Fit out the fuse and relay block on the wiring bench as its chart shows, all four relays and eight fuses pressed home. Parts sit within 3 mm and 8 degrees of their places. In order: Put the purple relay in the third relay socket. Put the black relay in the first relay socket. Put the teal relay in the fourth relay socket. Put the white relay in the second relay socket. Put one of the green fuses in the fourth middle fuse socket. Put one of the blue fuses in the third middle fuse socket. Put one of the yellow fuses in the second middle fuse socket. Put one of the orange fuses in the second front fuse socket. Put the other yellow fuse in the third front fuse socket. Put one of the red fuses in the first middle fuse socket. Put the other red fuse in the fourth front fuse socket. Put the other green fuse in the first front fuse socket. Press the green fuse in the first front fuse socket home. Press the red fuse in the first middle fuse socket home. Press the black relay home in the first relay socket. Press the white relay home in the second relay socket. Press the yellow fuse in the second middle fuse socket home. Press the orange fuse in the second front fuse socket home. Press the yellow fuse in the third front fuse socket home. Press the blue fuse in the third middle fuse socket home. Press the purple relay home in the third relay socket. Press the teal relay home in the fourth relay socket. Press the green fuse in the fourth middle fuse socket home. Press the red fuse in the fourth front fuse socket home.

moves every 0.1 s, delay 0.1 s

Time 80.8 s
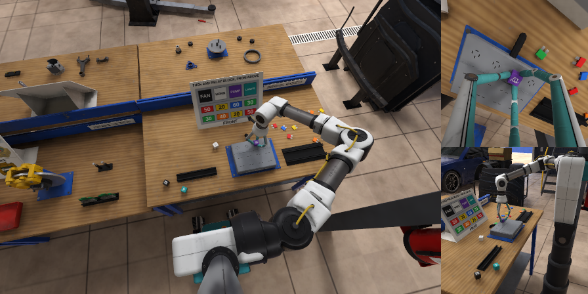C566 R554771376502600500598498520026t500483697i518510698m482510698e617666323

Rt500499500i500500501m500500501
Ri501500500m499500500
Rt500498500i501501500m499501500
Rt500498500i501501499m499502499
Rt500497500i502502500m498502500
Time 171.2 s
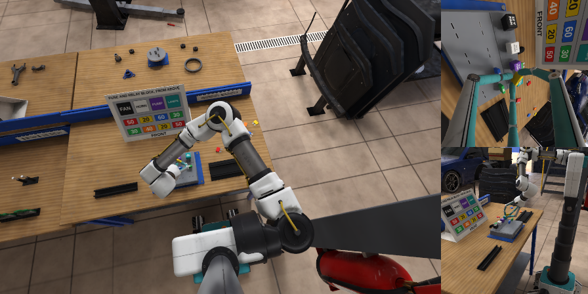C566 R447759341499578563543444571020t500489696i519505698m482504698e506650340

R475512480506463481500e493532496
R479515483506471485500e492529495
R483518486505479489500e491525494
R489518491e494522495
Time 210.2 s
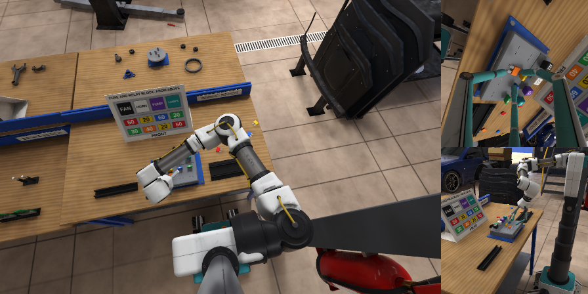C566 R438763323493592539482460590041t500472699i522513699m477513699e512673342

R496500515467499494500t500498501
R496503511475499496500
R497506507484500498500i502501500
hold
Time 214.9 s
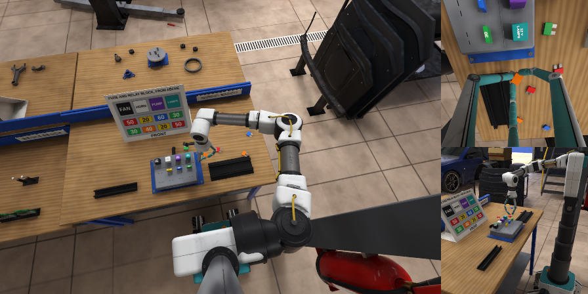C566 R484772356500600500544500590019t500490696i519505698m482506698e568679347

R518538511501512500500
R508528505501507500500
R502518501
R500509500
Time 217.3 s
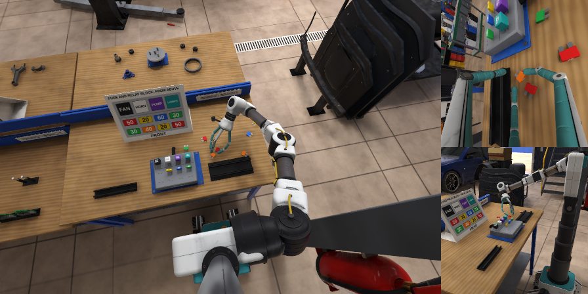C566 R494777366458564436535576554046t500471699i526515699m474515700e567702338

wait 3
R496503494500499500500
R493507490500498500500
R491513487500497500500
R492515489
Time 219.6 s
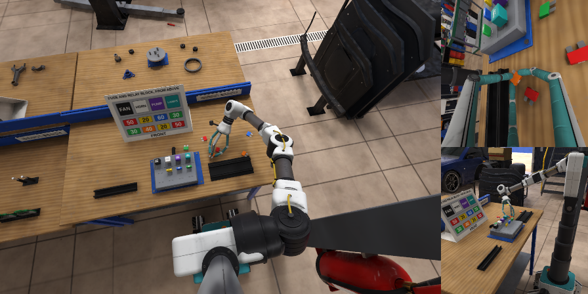C566 R492781362459565436534576555019t500489696i518505698m481504698e566704337

R499478498
hold
hold
hold
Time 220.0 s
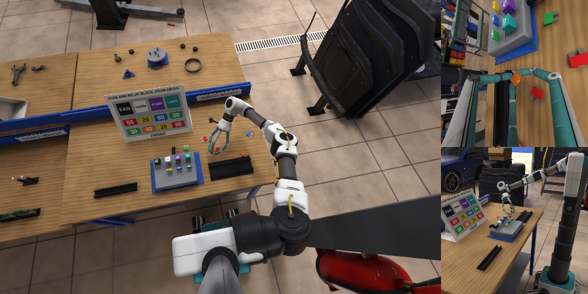C566 R492775362460565436534576555019t500489696i518505698m481504698e569701338

hold
R497488497503499500500
R493477494508499500500
R486466486517497500500
R478463477526495500500
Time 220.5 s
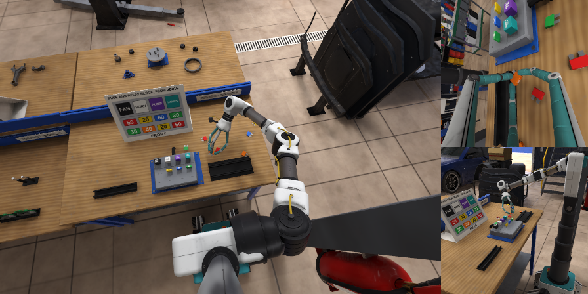C566 R491773362460566436534575556019t500489696i518505698m481504698e572700338

R467463467533492500500
R459465461538490500500
R452471455540489499500
R449477452541488498500
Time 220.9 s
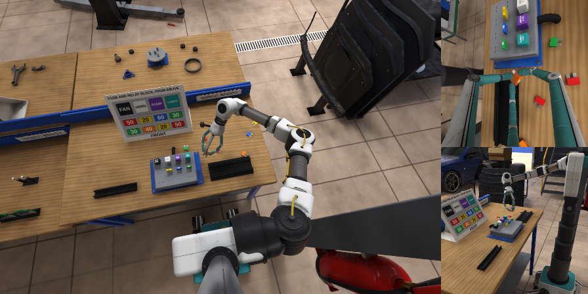C566 R482762355464584460529551581019t500489696i518505698m481504698e583691338

R447483450541487496500
R447488450540487494500
R447493451540487492500
R447498452540487490500
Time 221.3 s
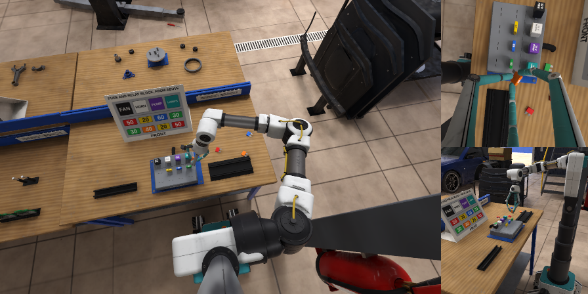C566 R466757343472596498517507598019t500489696i518505698m481504698e574682344

R448503453540487488500
R449508454540488487500
R452514456538489486500
R456518460535490486500
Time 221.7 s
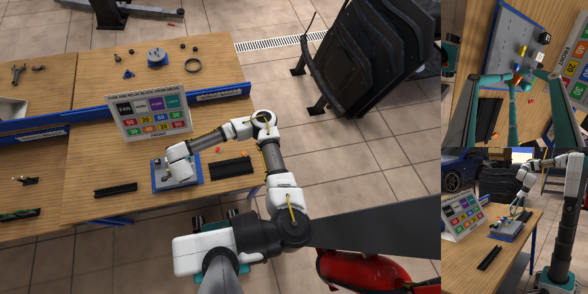C566 R450758331481591537500462592019t500489696i518505698m481504698e539677348

R465521468527493489500
R475522477518495492500
R487519487510498496500
R495515494
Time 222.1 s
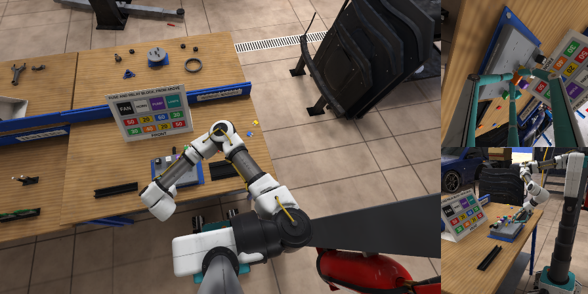C566 R440763322488576564485435574019t500489696i518505698m481504698e506679338

R499511497
R500507498
hold
R500501499
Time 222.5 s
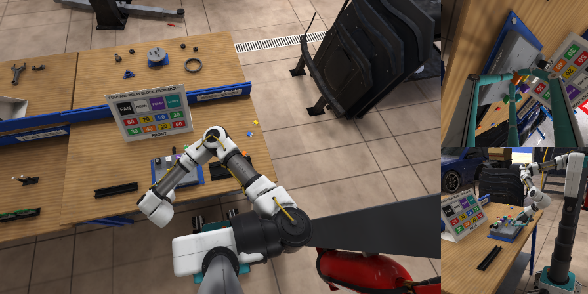C566 R438768321488573567483432571019t500489696i518505698m481504698e502682334

hold
hold
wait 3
R500498499t500498500i488499497m512499497
R500496499t500489502i498504500m503504500
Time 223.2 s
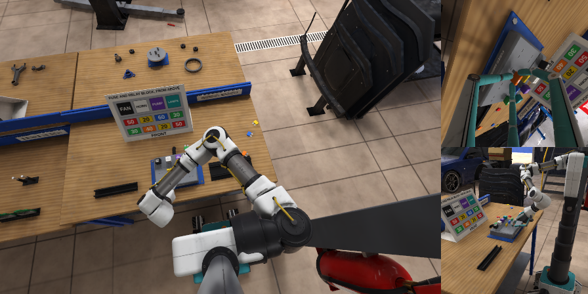C566 R438768321488573567483432572020t500489696i518505698m481504698e501682334

R500495499t500480503i508510501m492510501
R500494499t500481502i511511501m489512501e503500502
R499492499t500489501i511509501m489509501
R499491499i505504501m495504501
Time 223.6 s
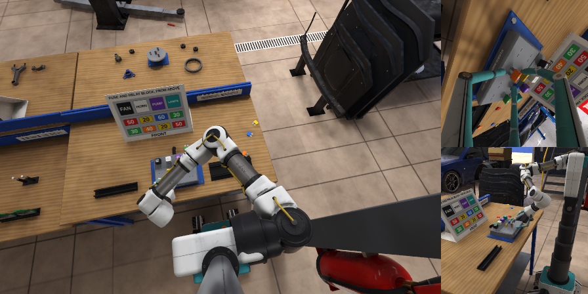C566 R438767321488573567483432572050t500468699i527515699m473515699e502681334

R499492499
hold
hold
hold
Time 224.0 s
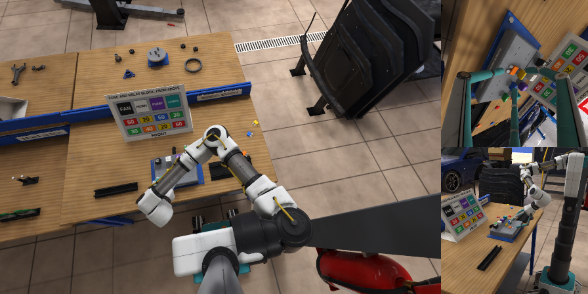C566 R438765321488573567483432572057t500466699i530518700m470518700e502681335

R499496501495500500500t500502501i497498500m503498500
R499492504490501499500t500502500i497498499m503498499
R498491508481502498500t500507499i491495498m509495498
R497492512473503497500t500501500i499500500m501500500
R496494514466504496500t500505499i495497499m505497499
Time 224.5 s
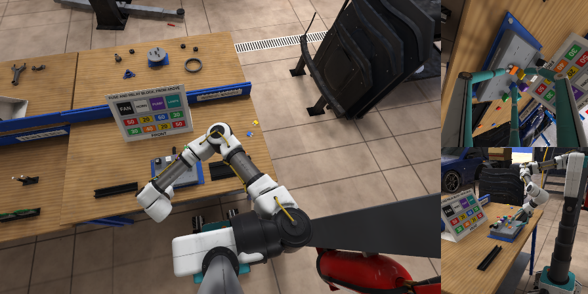C566 R438764321490580560483439578047t500470699i526515699m474515699e506679338

R496495516462505496500t500499501i502501501m498501501e546513515
R496497515462505496500
R496500513466505497500i502501501m498501501
R496504509475503498500
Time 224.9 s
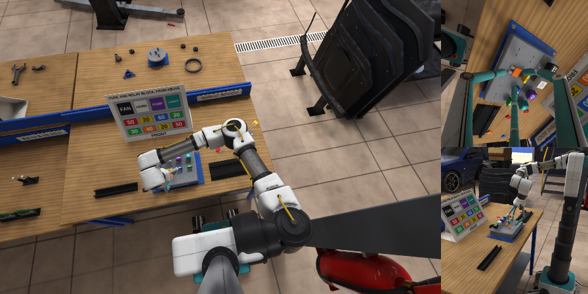C566 R437764324497597524486476596045t500471700i525515699m475515699e520683343

R497506506484502499500
R498505503
hold
hold
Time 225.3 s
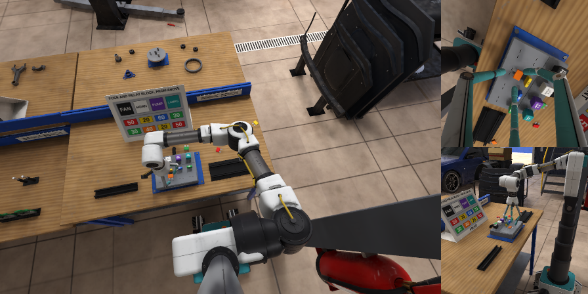C566 R436766325499600501489499599046t500470700i525515700m475515700e523687342

hold
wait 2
R499500498500500499500
hold
hold
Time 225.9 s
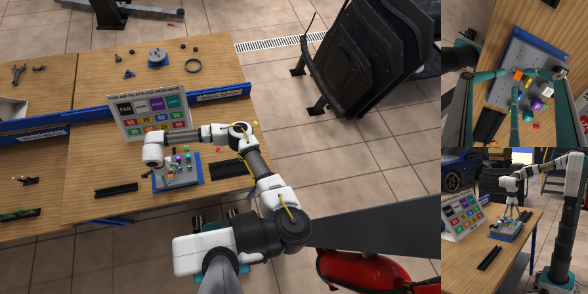C566 R436767325499600500489500599046t500470700i525515700m475515700e523688342

hold
R500499499
hold
R500501499500499500500
R500506500500498500500
R501511499500497500500
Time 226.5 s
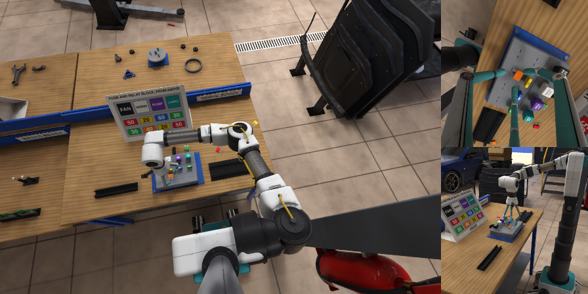C566 R436767325500600500488500599046t500470700i525515700m475515700e523688342

R501516499
R500516499
R499515499
R499511499t500507500i495497500m505497500
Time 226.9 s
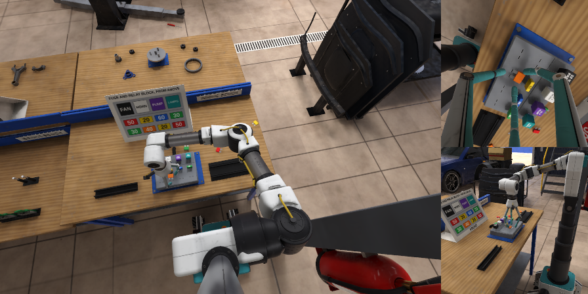C566 R437772325500600500486500599046t500470700i525515700m475515700e524690342

R499507499t500512500i490494500m510494500
R499504499t500505499i495497499m505497499
Rt500508497i490494497m510494497
R500502499t500510496i485492495m515492495
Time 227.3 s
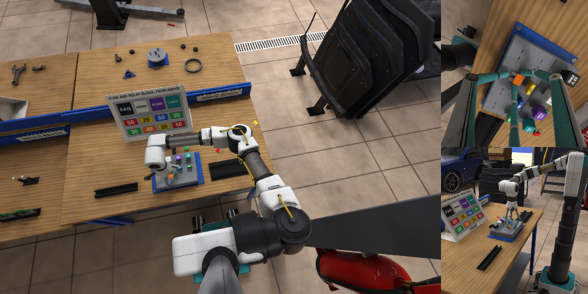C566 R437774325500600500486500599031t500479699i520510699m480511699e524691341

Rt500510497i484492495m516492495
hold
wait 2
R500498499
R500494499
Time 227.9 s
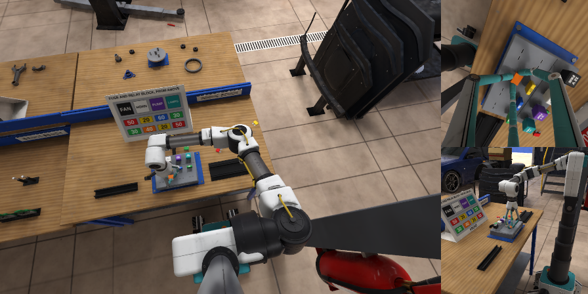C566 R437775325500600500486500599019t500490696i519506698m482505698e524691341

R499488499
R499486498
hold
hold
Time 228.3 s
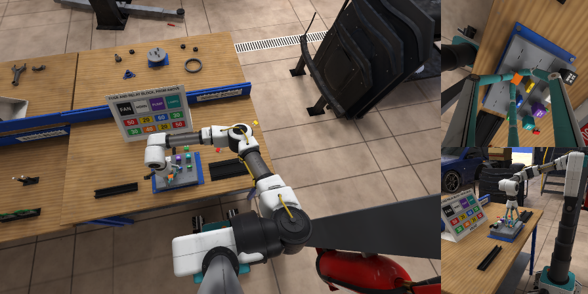C566 R437772325500600500486500599019t500490696i519505698m482505698e524690342

hold
hold
R508496498
R519494497500502500500
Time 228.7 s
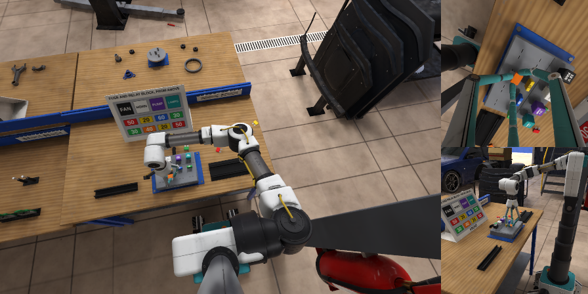C566 R437771325500600500486500599019t500490696i519505698m482505698e524689342

R535494494500506500500
R547496491500511500500
R558499487500514500500e553507507
R565502486500516499500e560509505
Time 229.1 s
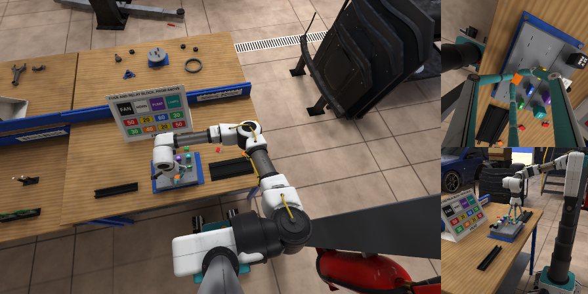C566 R449769323499600500493499600019t500490696i519505698m482505698e533689344

R569505486500517499500
R570509487500518499500
R569516487500518499500
R566523486499518499500
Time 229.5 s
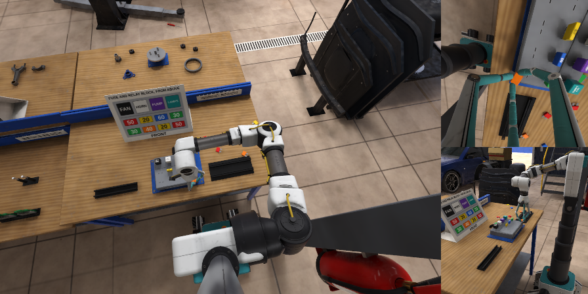C566 R471771319499600501513499599019t500490696i519505698m482505698e553691345

R556529488499516499500
R544533489499513499500
R528530493500509499500
R515524496i485497496
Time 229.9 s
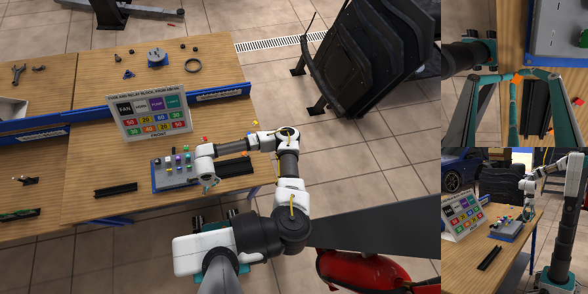C566 R489781316500600500530500595019t500490696i519505698m482505698e571695341

R505515498
R501508498i489498497m512498497
Ri496499499m504499499
R499499498t500499500i501500500m499500500
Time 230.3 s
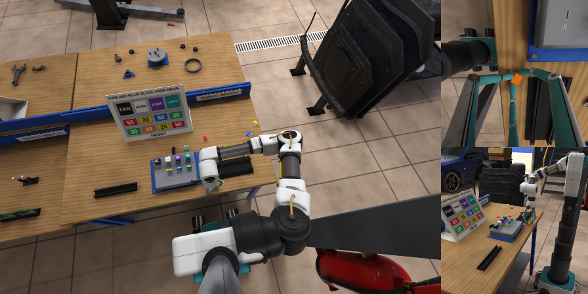C566 R491786315500600500533500594020t500490696i519505698m482505698e575698339

R499497499t500498500i501501500m499501500
R499495499t500498500i501501500m499501500
R500491499t500497500i502502500m498502500
R500486499499500501500t500492501i504504500m496504500
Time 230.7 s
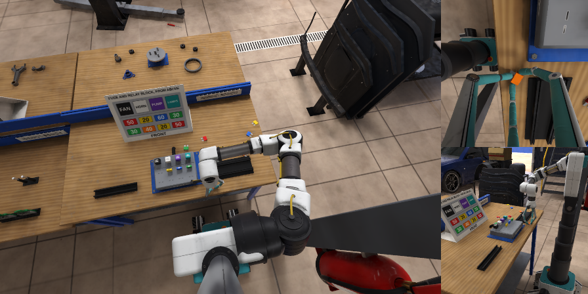C566 R491786315500600500533500595024t500488696i521506699m479506699e575698339

R501482501493500502500t500487502i505506500m495506500
R502481505485500505500t500488503i503505501m497506501
R503484510475500508500t500492502i501504501
R504487513467500511500m499503500
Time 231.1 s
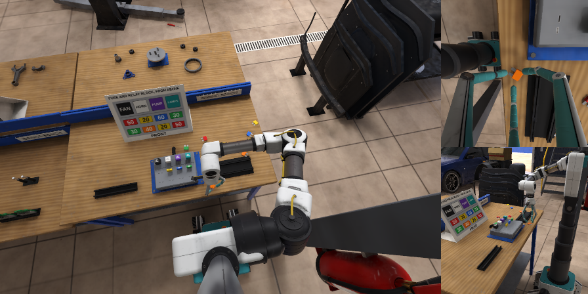C566 R492780315497600491532510594043t500474699i526513699m475513699e578696339

R504492517461500513500m500501500
R504494520458500515500t500499500m500501500
R504498521460500515500
R504501518465501514500
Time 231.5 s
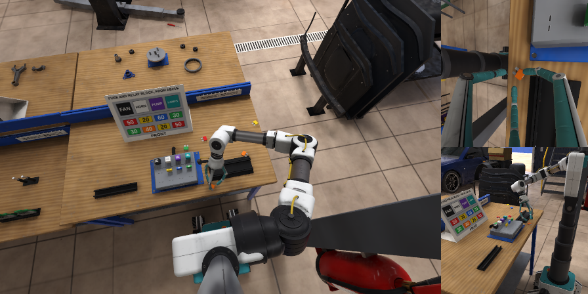C566 R492777318485585450528553580045t500471699i525514700m475514699e588698334

R503505513476501511500
R502507508485500507500
R500506504493500503500
hold
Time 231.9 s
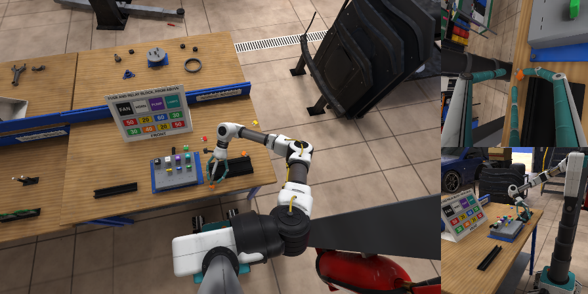C566 R493777321475565428521576562045t500471699i525514700m475515699e586705331

hold
hold
hold
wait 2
R497503492
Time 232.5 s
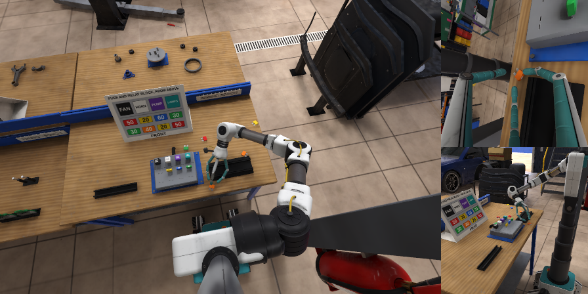C566 R493778321475564428521576561045t500471699i525514700m475515699e585706330

R494507485
R493513481500499500500
R494515484
R496515490
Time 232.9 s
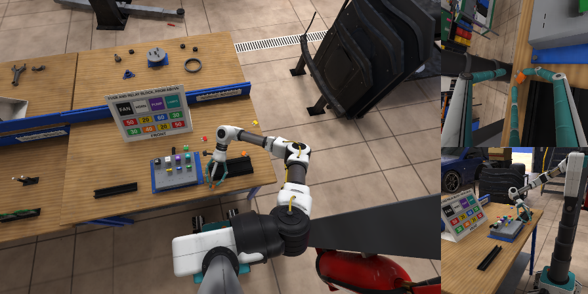C566 R491781317476564427520577561045t500471699i525514700m475515699e584708330

R498512494t500502500i497499500m502499500
R499509497t500507500i492496500m507496500
Rt500511500i490495500m510494500
R500504499t500501500i497498499m503499499
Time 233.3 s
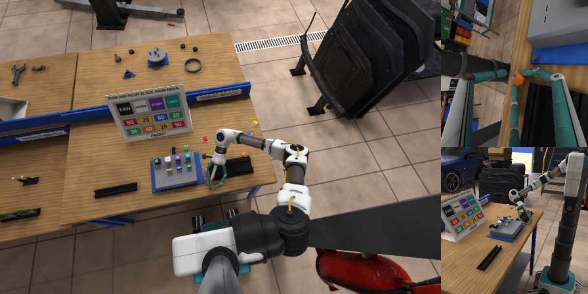C566 R491784315476564427520577561038t500474699i522512700m477513699e583710329

Rt500503499i492497498m507497498
R500502498t500507497i487494495m513495495
R500502499t500510497i485494495m515494496
hold
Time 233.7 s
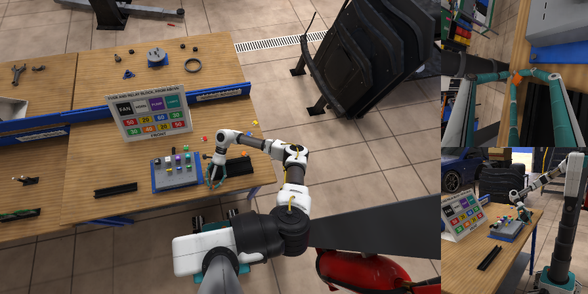C566 R491786315476564427520577561024t500484697i518506698m481507698e583710328

hold
R499496499
R499491499
R499484499
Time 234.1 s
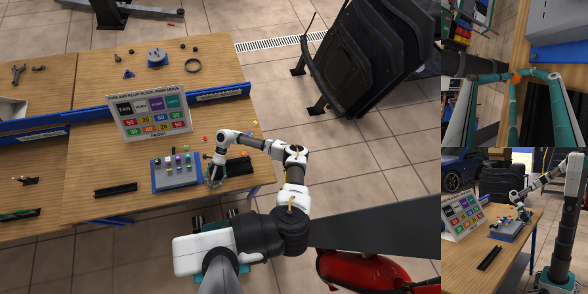C566 R491786315476564427520577561021t500488696i519505698m482505698e583711328

R500479499
R500474498
R499471497
R499478498
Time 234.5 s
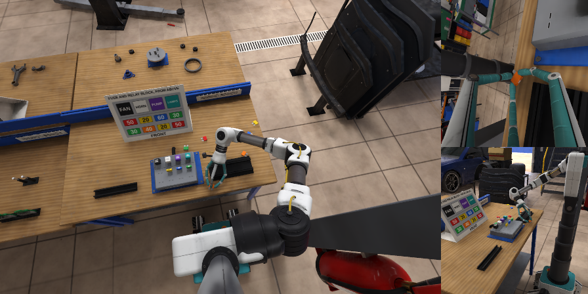C566 R491779315476565428520576561021t500488696i519505698m482505698e585708329

R499487498
hold
hold
hold
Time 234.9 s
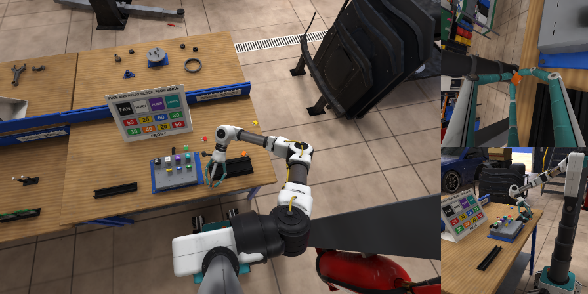C566 R491775315476564427520576561021t500488696i519505698m482505698e586706330

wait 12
R495491499504500500500
R488482499509499501500
R478477498519497502500
R469477496529495502500
